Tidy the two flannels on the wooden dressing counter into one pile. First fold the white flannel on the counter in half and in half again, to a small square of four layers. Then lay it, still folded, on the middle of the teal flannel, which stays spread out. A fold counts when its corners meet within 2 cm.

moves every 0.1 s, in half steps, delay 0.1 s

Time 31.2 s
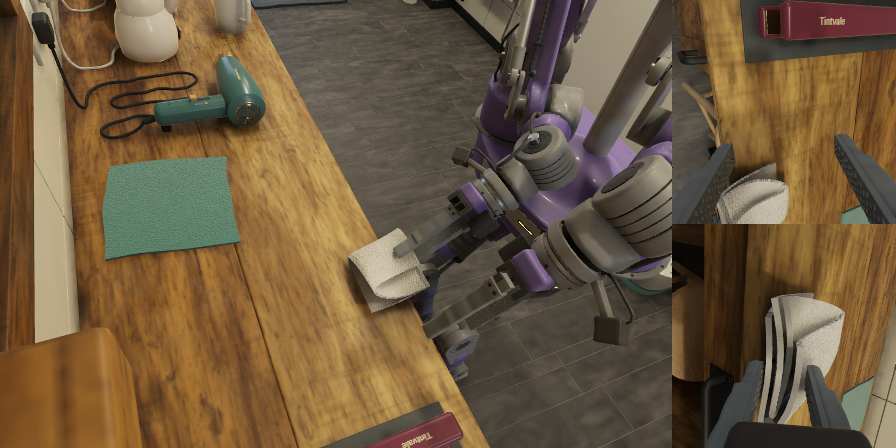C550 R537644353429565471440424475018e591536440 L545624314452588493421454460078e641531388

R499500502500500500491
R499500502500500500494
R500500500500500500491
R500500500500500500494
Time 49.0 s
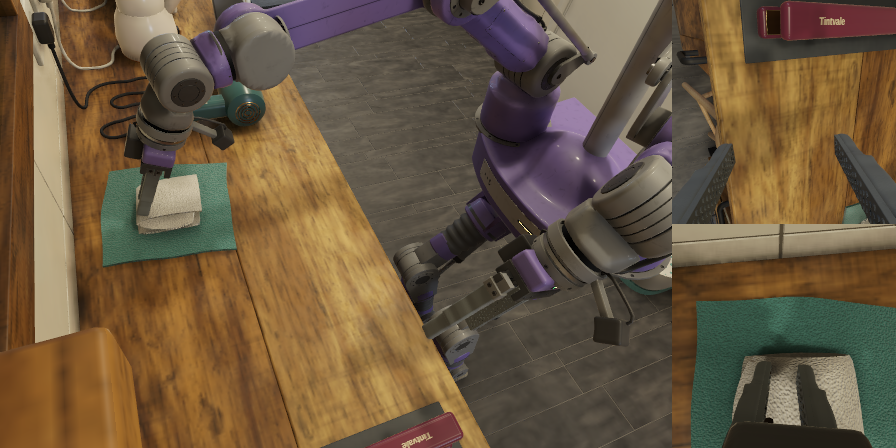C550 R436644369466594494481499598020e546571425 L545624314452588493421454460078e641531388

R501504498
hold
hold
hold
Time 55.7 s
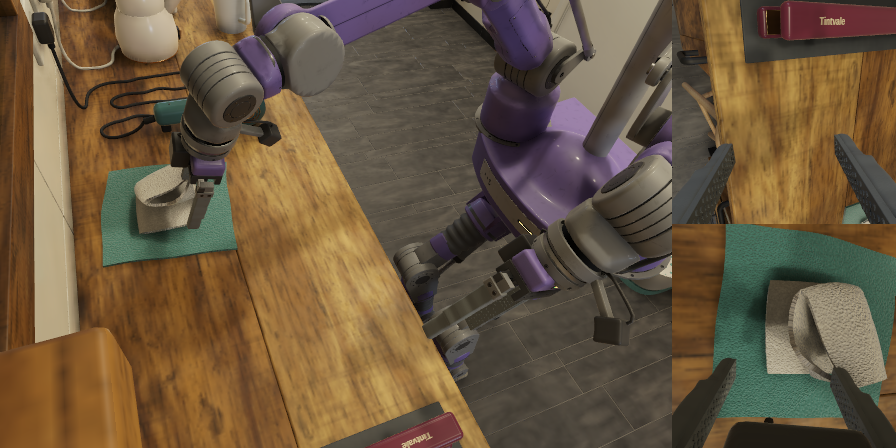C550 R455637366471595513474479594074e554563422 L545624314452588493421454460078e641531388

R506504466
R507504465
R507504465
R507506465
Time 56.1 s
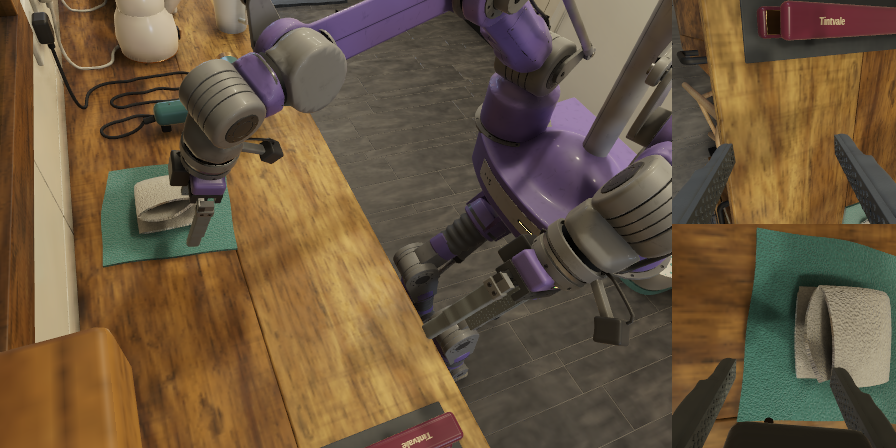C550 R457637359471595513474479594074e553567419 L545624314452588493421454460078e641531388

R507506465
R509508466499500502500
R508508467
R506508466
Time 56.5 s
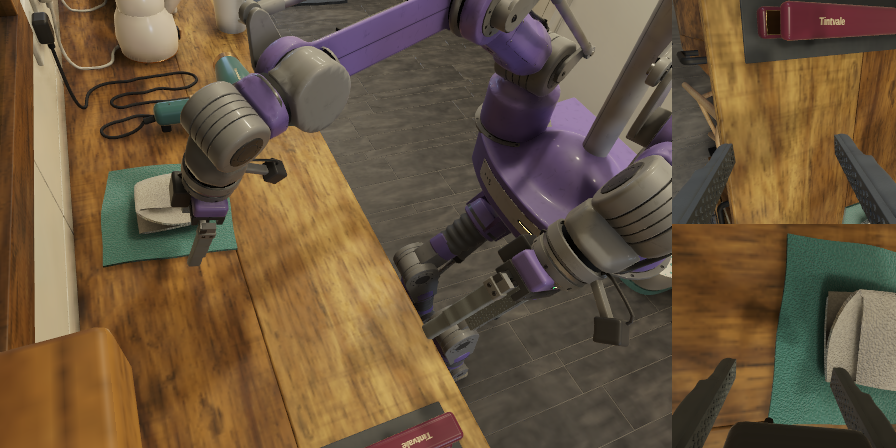C550 R458639352471595513474479594074e553571415 L545624314452588493421454460078e641531388

R507508469
R504506481
hold
hold
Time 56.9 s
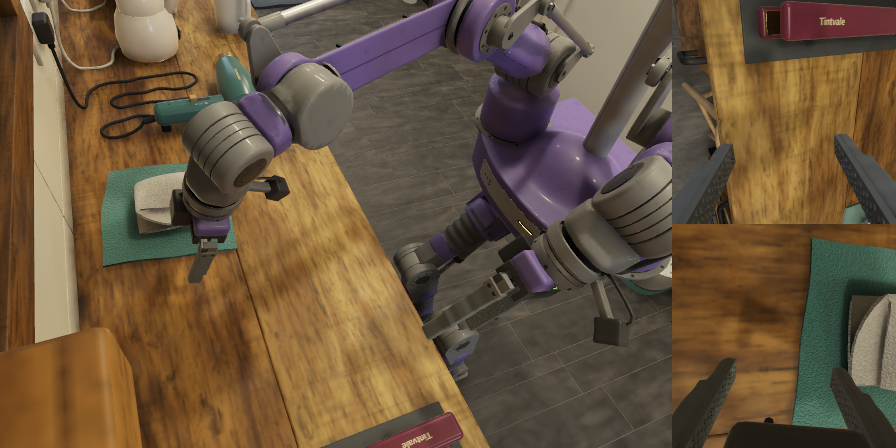C550 R459640347470595513474479594074e552576411 L545624314452588493421454460078e641531388

R497490517505500496500
R495482536510502492504
R490480564512502488500
R485484584513502489500
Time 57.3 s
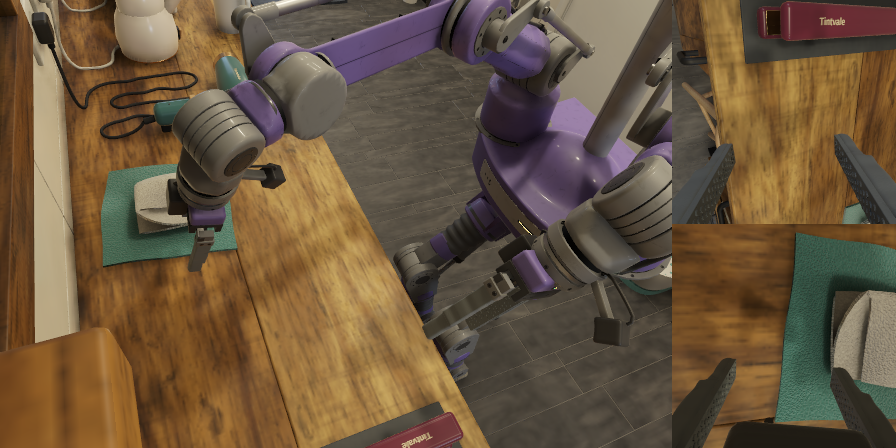C550 R459638352474595518474476593075e551577411 L545624314452588493421454460078e641531388

R483494592510502494500
R485506584
R490518561504500500500
R493528535504500500500
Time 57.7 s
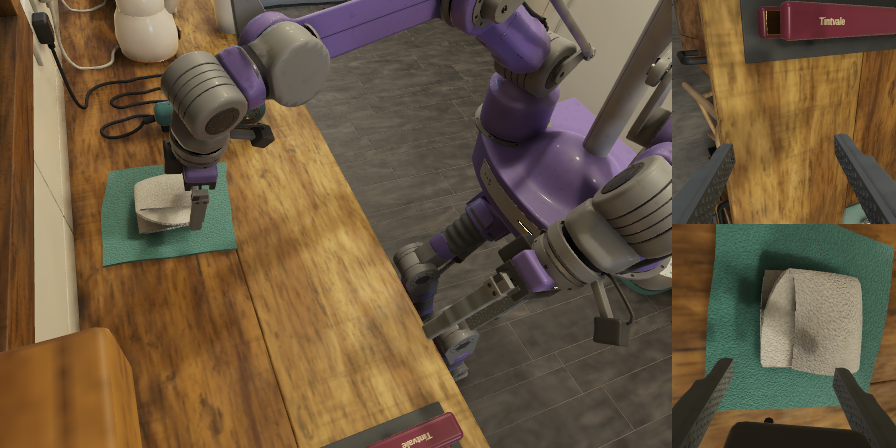C550 R455638372478595524474471592078e551569420 L545624314452588493421454460078e641531388

R496534514504500500500
R498534503504500500494
R500524500506498501500
R500514500505498503485
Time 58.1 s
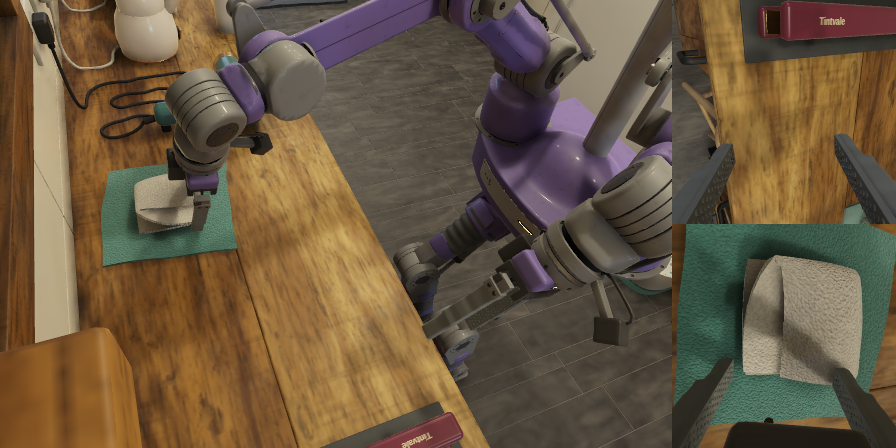C550 R455645374477594527473467591072e550570420 L545624314452588493421454460078e641531388

R501510498505498503500
R501508498506496501490
R500506496504496500490
R501504494503496502492
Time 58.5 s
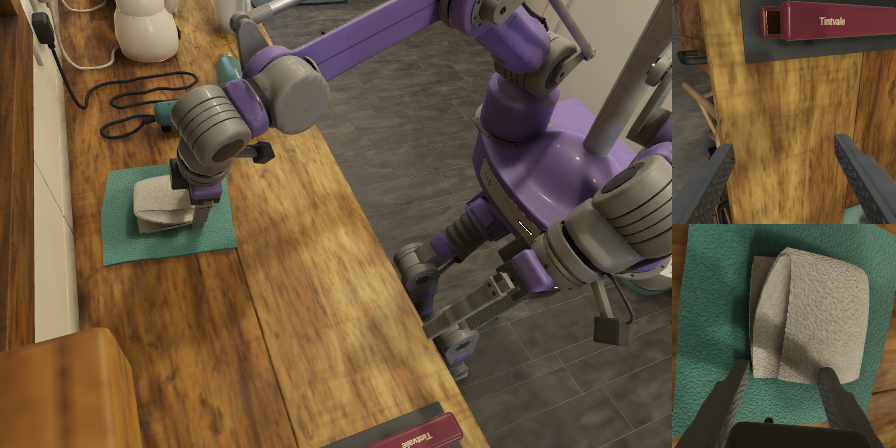C550 R455646373475592530472464589053e550570419 L545624314452588493421454460078e641531388

R502504492503496502500
R502502492503496502493
R501502491506494501500
R501502491508492502494
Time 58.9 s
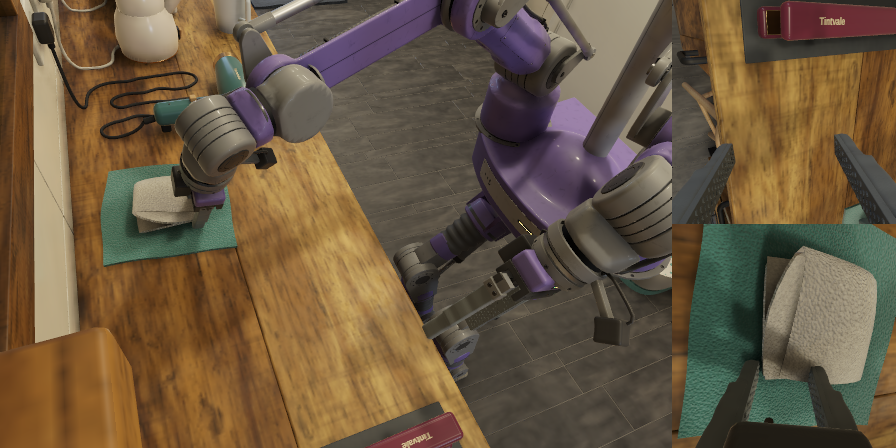C550 R455647372473591531470461587039e551571418 L545624314452588493421454460078e641531388

R501502491509492505500
R502500492510492506500
R504492489507494504500
R508484486502498501508
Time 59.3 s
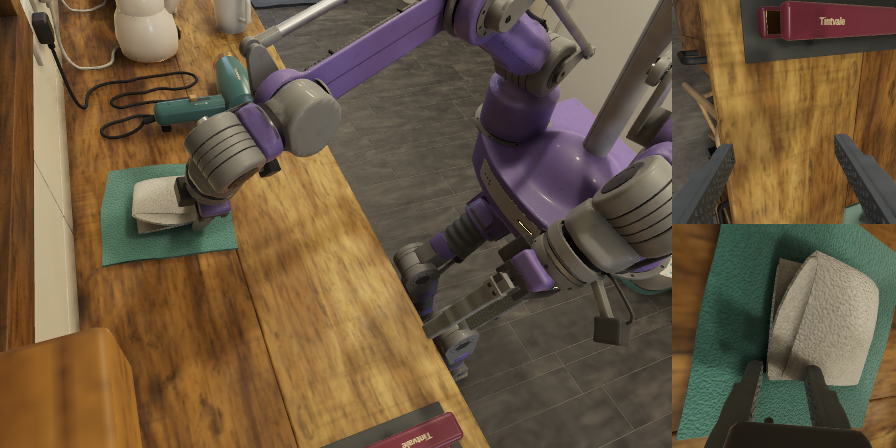C550 R455647370468588536466454582033e551572416 L545624314452588493421454460078e641531388

R507474488493500496500
R507466492485500494517
R502462497479500492500
R502464497477500491500
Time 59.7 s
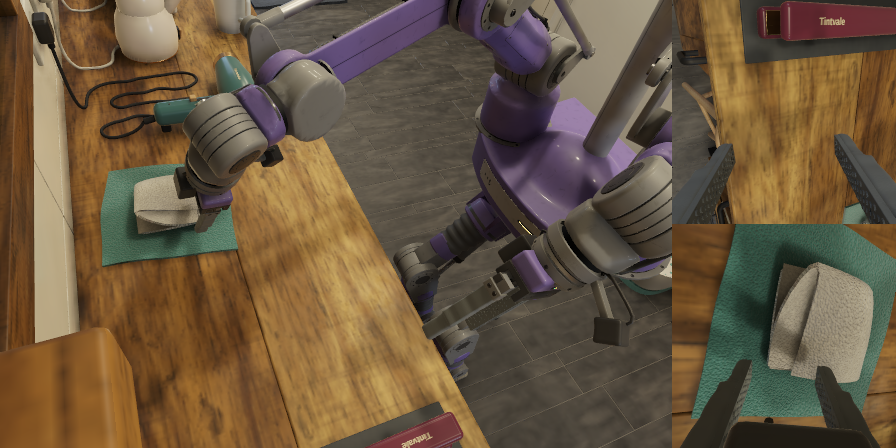C550 R457641367471591530464461585050e553570416 L545624314452588493421454460078e641531388

R501476498485500494500
hold
R501500498
hold
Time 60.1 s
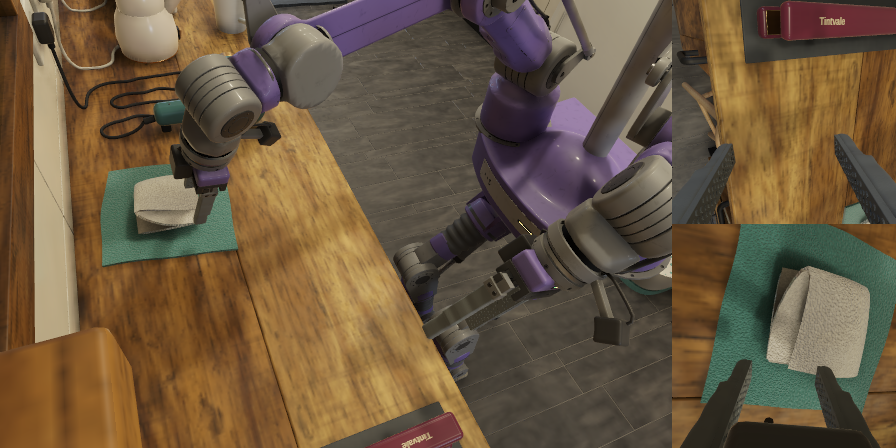C550 R457637367474594521463470588050e553566420 L545624314452588493421454460078e641531388

R497498501497500501493
R485494505489504503500
R470488512481510505477
R449480519467516509500
R433476523458520512492
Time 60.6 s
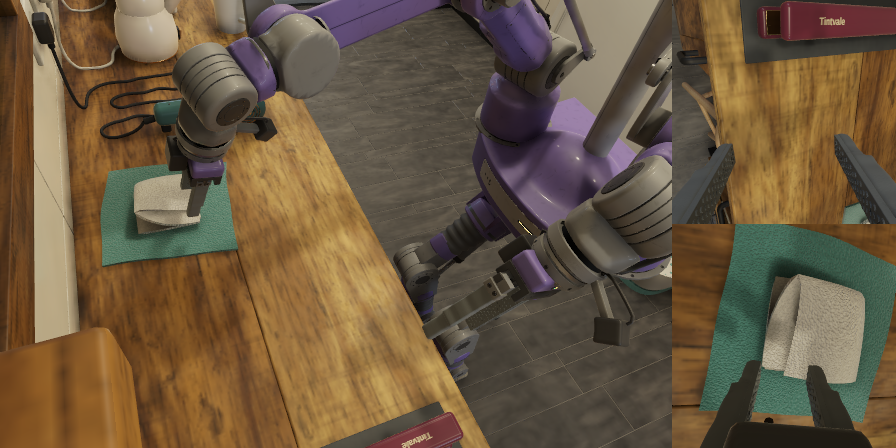C550 R454635368473595515467476591028e553565422 L545624314452588493421454460078e641531388

R432488521462518510500
R440506511473514507500
R454524499
R470534492496502502500
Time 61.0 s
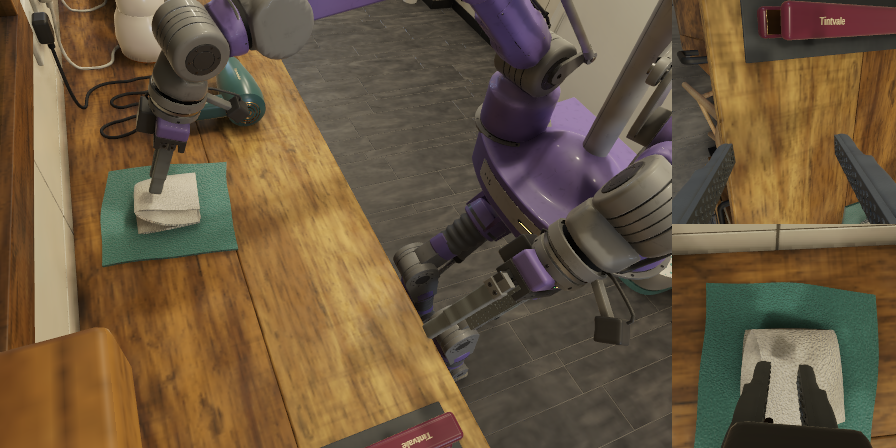C550 R439634372467594494481499598020e549565428 L545624314452588493421454460078e641531388

R485534489
R494530490
R500526488
R502524489
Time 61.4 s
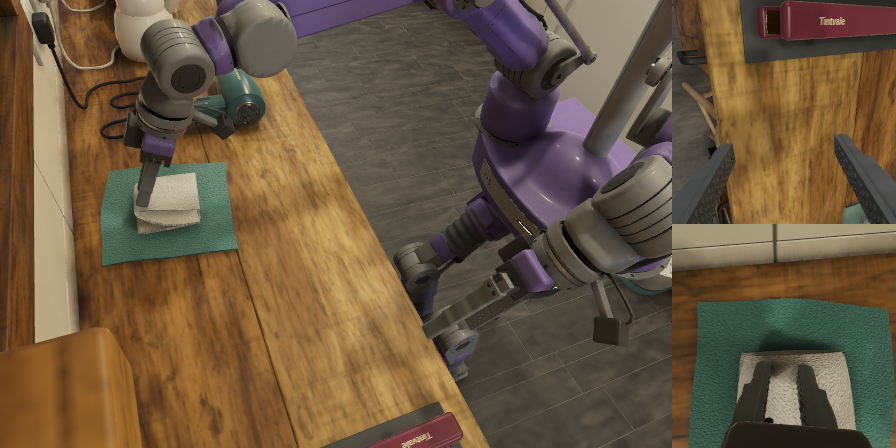C550 R436640370466594494481500598020e547569427 L545624314452588493421454460078e641531388

R501522491
R501518491
R500512496
R501502498
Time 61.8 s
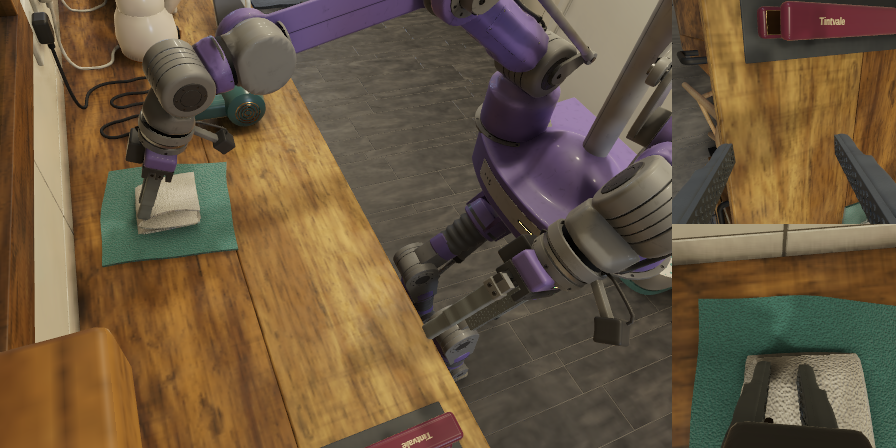C550 R437645368466594494481500598020e546571425 L545624314452588493421454460078e641531388

R500486500498500499497
R500472500498500499490
R505460503500500500490
R511452504500500500508
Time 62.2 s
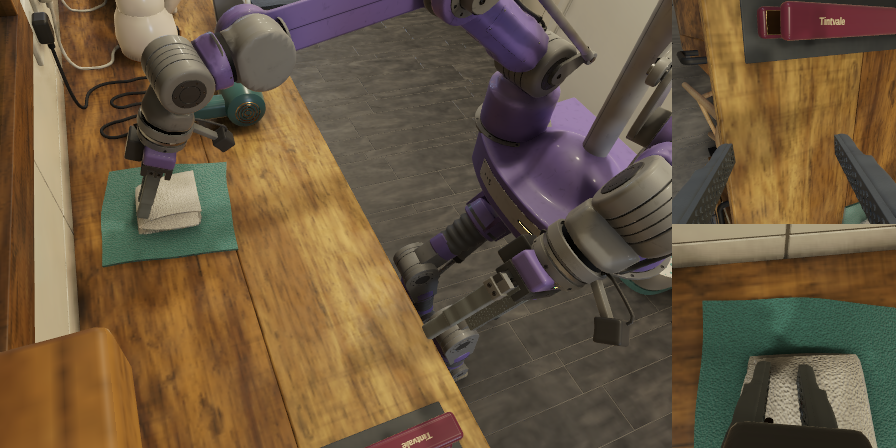C550 R437642368466594493481500598018e546570426 L545624314452588493421454460078e641531388

R522456506503500499500
R528468507506498497530
R535486507514496496500
R540502507519494495523
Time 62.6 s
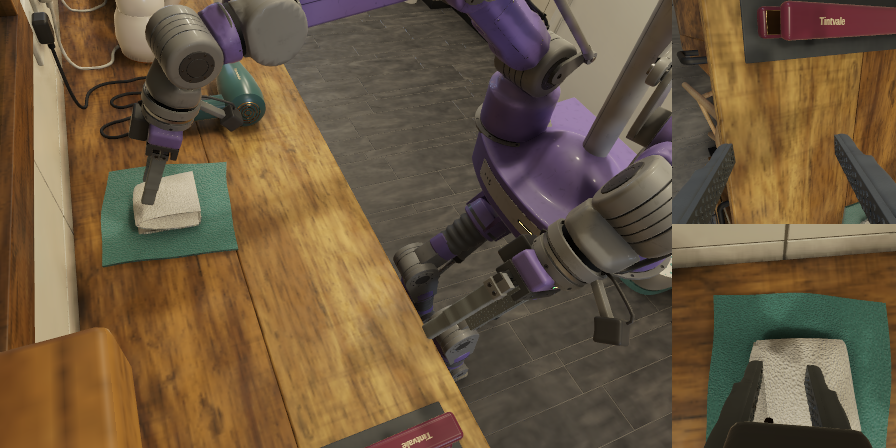C550 R442633369468595496480497598045e550564427 L545624314452588493421454460078e641531388

R544510507522494494500
R546512508523494493519
R544514507520496493500
R538512506517496494500
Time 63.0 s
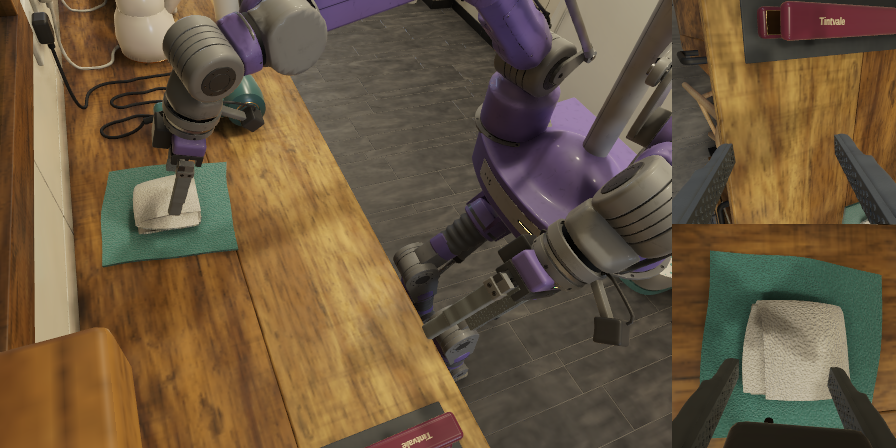C550 R451635371472595509475483595078e553562425 L545624314452588493421454460078e641531388

R521506503511496497500
R506502501505498499500
hold
hold
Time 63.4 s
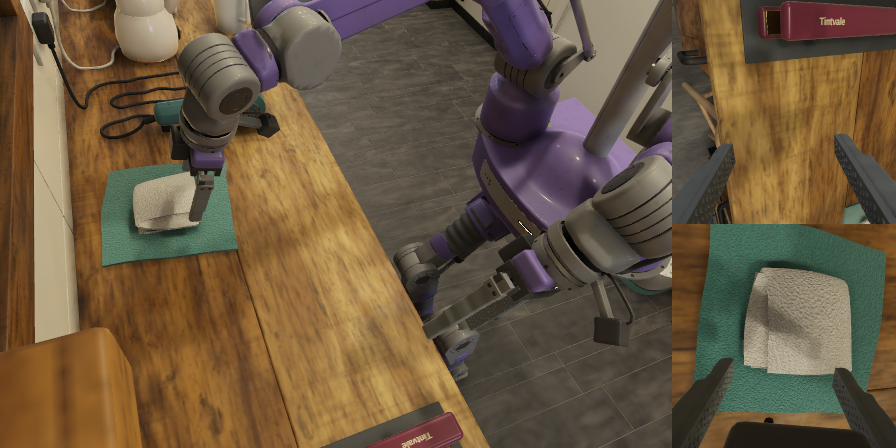C550 R455636372473595516473477593078e554562424 L545624314452588493421454460078e641531388

R500518500502502497500
R501534503506504494500
R498540503510504492500
R499538502509502493497
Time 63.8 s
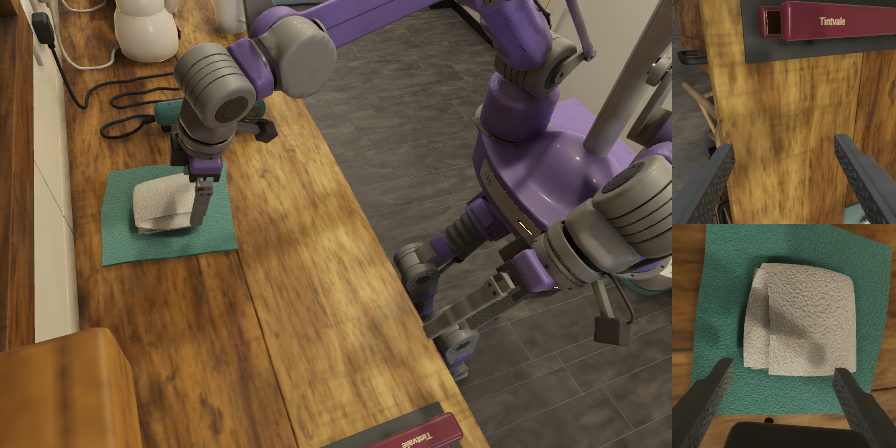C550 R455641372476595519474475593078e551567422 L545624314452588493421454460078e641531388

R501528503506500497500
R501518503503500499492
R500510504
R500506504498498499490
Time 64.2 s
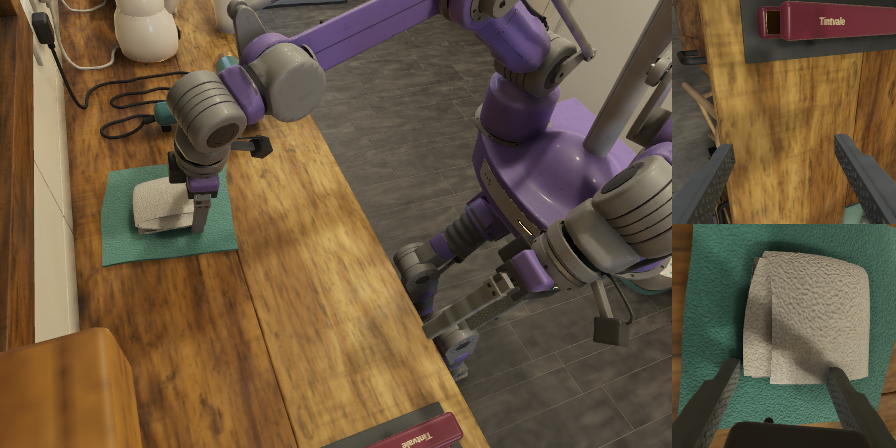C550 R455646372478595522474472592067e550569421 L545624314452588493421454460078e641531388

R498502503500496500500
R499502502504496500490
R501504498508496502490
R501504494511494504492
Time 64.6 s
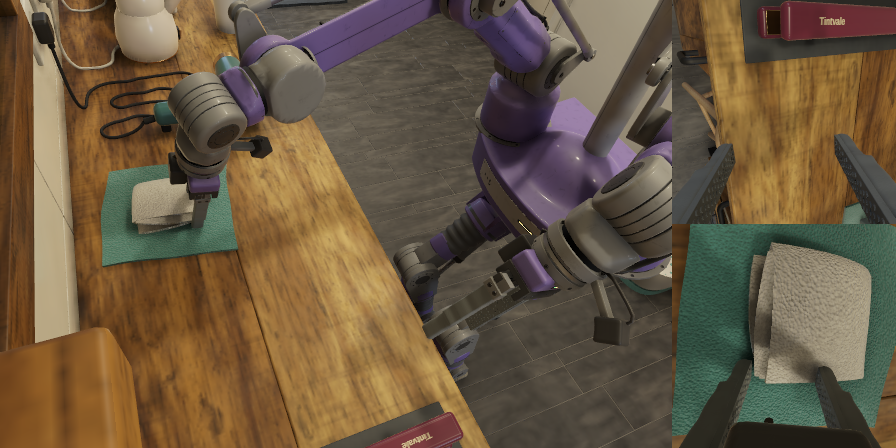C550 R455647373478595523472471592048e550569421 L545624314452588493421454460078e641531388

R501504491510494503500
R502504489507494504492
R501504491507492504500
R502502492510488503492
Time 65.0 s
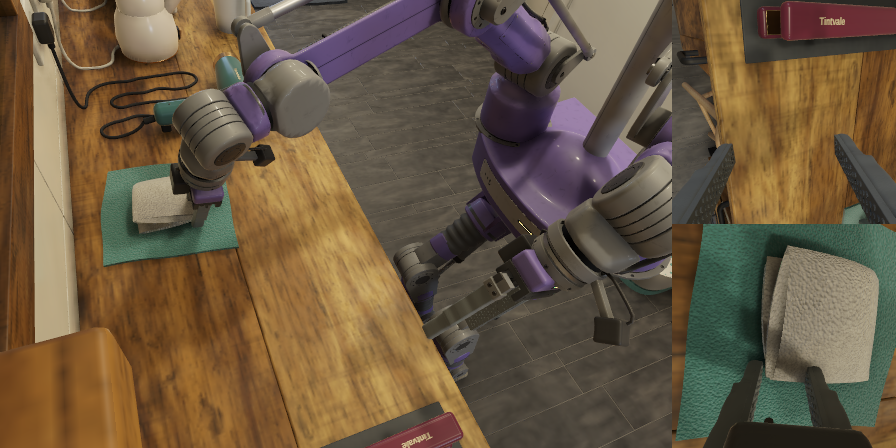C550 R455647371474592528468464588032e551570418 L545624314452588493421454460078e641531388

R503502490513486505500
R502500489516486509500
R505494487510490506500
R508486486502496501512
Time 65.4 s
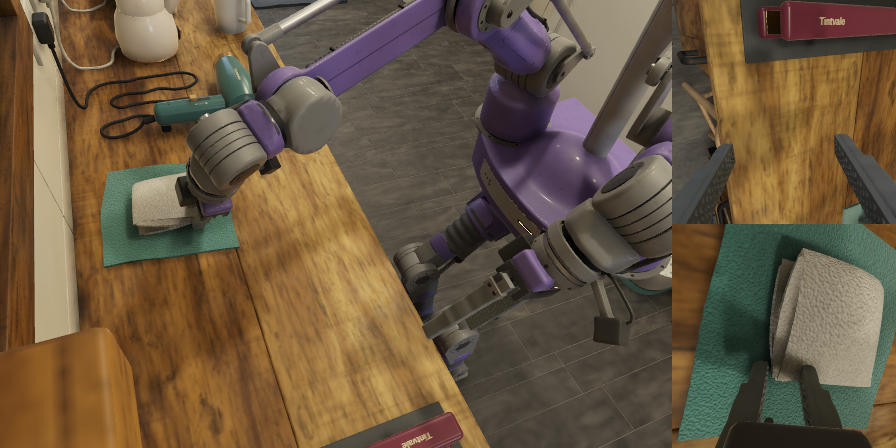C550 R455647370467588534463455581024e552571416 L545624314452588493421454460078e641531388

R507476488490498497500
R505468491482500492523
R503460495476500490500
R503460495474500489500
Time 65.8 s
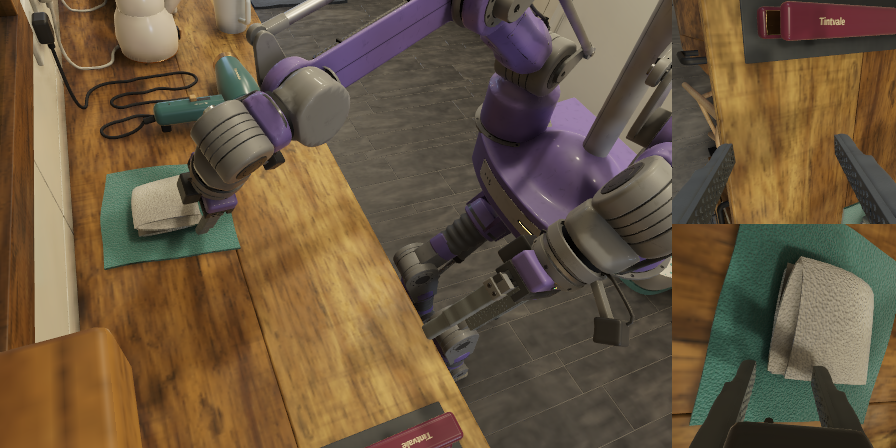C550 R457643367469591529460460583050e553568417 L545624314452588493421454460078e641531388

R502476497481500493500
R501492498
hold
hold
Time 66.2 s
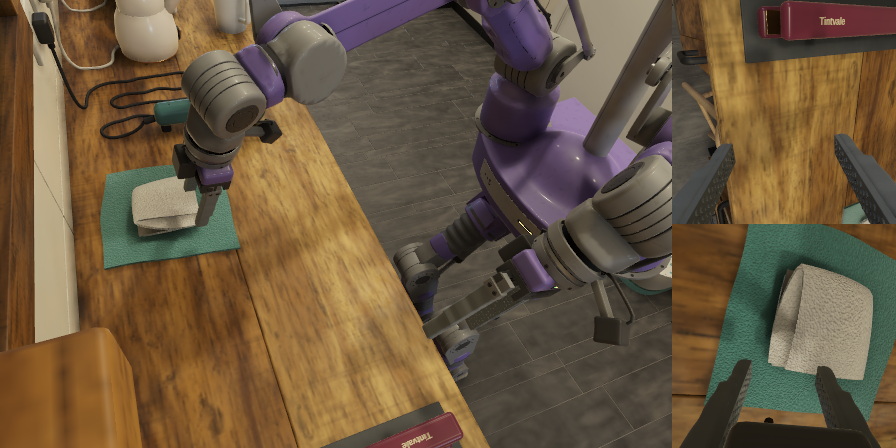C550 R457637366473595516459473587050e554564421 L545624314452588493421454460078e641531388

R503486502
R510470506500500500504
R520452514496502502500
R527442521489506507517
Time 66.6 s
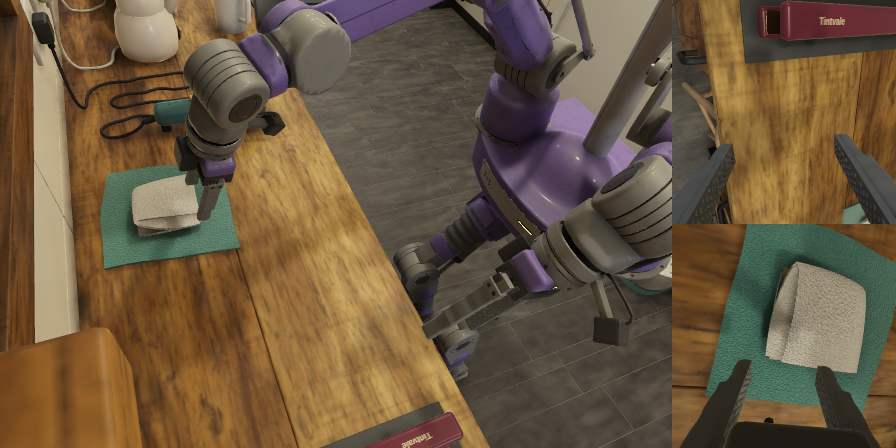C550 R459633367473595516459474587050e555562422 L545624314452588493421454460078e641531388

R538440534476512516500
R546444543466518522509
R549450547464518523500
R542456543467516520504
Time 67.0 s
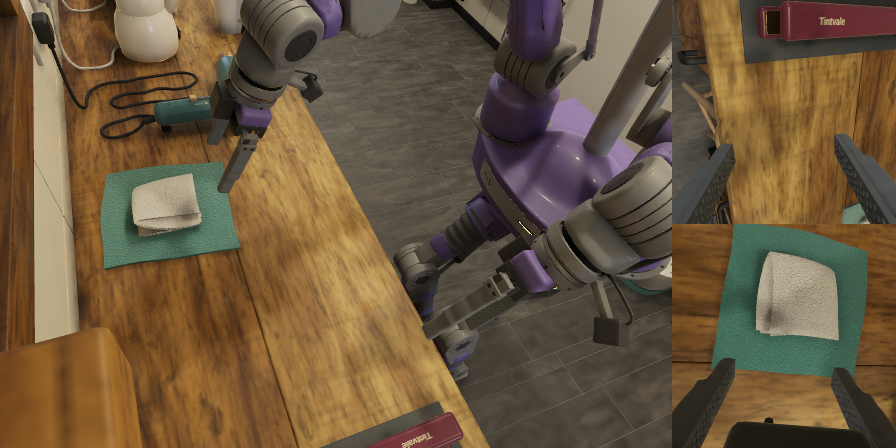C550 R467621375462592501470486595076e569546435 L545624314452588493421454460078e641531388

R533466531476512516500
R521478519484508511500
R510488511491504507500
hold
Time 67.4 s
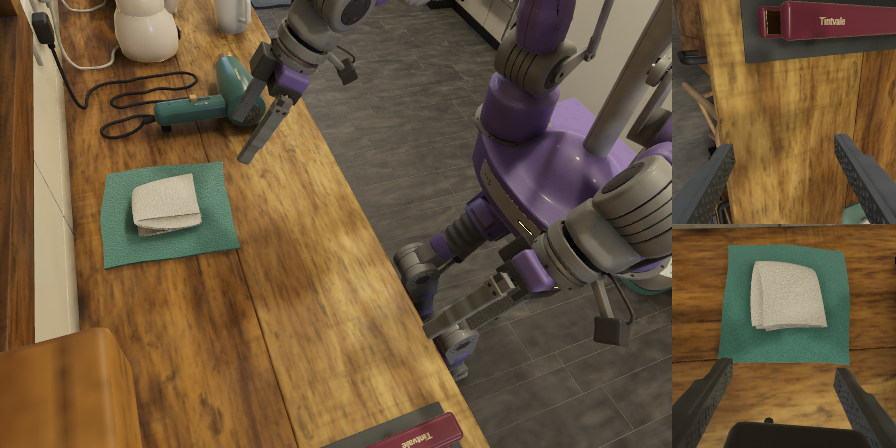C550 R474614381452587490479499598080e584536448 L545624314452588493421454460078e641531388

hold
hold
hold
hold
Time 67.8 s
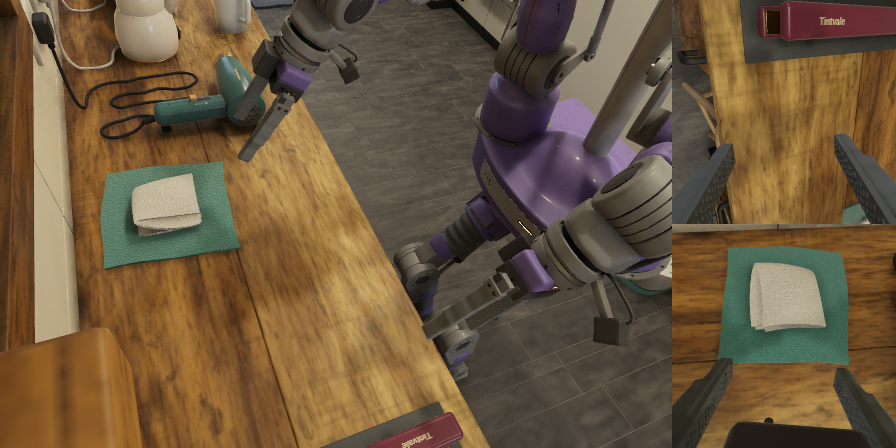C550 R474614381451587490479499598080e585535449 L545624314452588493421454460078e641531388

hold
R500500500
hold
hold
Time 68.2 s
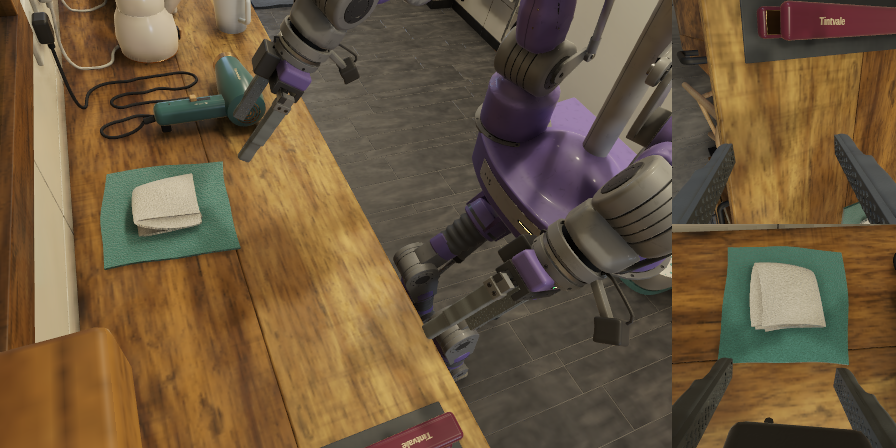C550 R474614381451587490479499598080e585535448 L545624314452588493421454460078e641531388

hold
hold
hold
hold
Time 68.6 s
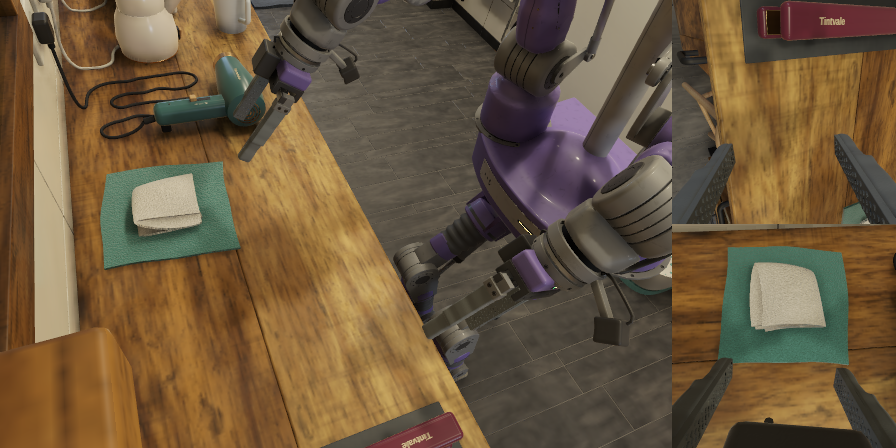C550 R474614381451587490479499598080e585535448 L545624314452588493421454460078e641531388

done
